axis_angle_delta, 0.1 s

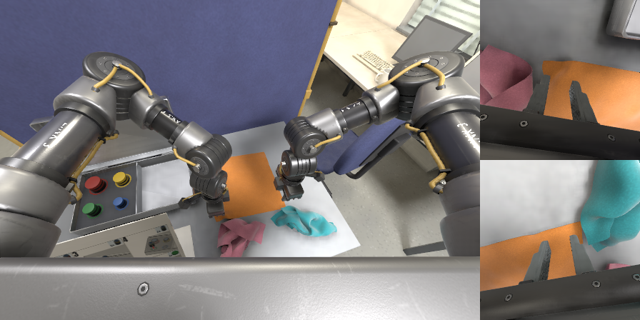R 386 -157 57, 0 0 -100, -98 -21 0, 30. L 335 77 55, 0 0 -100, 98 19 0, 31. Base. Head 0 56. Camera 121 0 671, 56 0 -83, 0 -100 0

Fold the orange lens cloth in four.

right position: -0.3 0.0 -0.3; rotation: 0.01 0.01 1.00 0.5
left position: -0.2 0.0 -0.3; rotation: 0.01 0.01 1.00 1.0
base: 0.0 0.0 0.0
